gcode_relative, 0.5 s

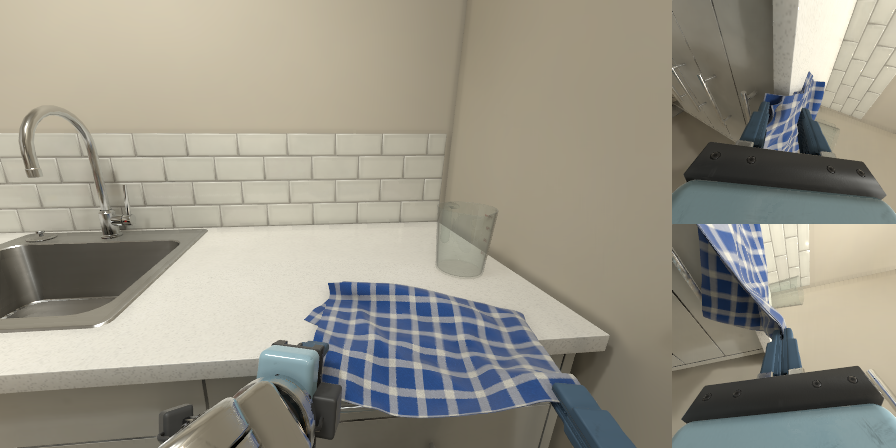R 229 292 952, 21 97 9, -2 -8 100, 3. L -22 384 925, 24 85 -46, 13 44 89, 41. Camera -21 94 1201, 9 95 -29, 100 -9 0

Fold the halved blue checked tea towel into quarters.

T1 G91 G1 X0.0 Y0.0 Z0.0 A0.0 B0.0 C0.0 S0.0
T2 G91 G1 X-0.8 Y-2.2 Z11.8 A0.4 B0.0 C0.0 S37.4
